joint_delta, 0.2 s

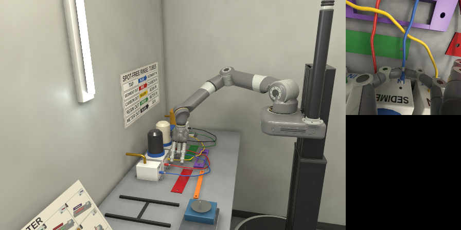R joints 43 82 64 99 -108 73 -61, 626 23 835, 5 0 -100, -9 100 0, 5, tips 0 -16 157, 30 123 158, 0 12 159, -30 125 157. Torso joints 861. Base. Camera 229 1478 1570, 27 -91 -30, -96 -28 -3

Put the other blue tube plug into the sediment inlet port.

R499501500495502500497495t500515492i500500500m500476484r500500501 B500500500
